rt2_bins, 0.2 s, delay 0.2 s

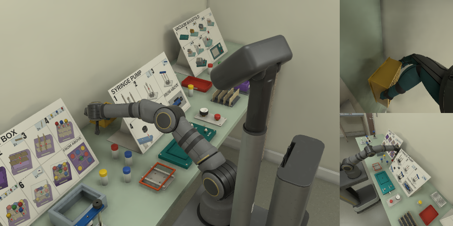R 704 -152 89, 4 -75 -66, 100 5 0, 76, tips 13 -8 103, 18 81 105, 3 81 106. Base. Camera -223 799 974, 42 -71 -56, -86 -51 -1

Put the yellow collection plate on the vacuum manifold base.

0 110 145 141 135 129 152 60 128 128 128 128 128 128 128 128 128 128 128 128
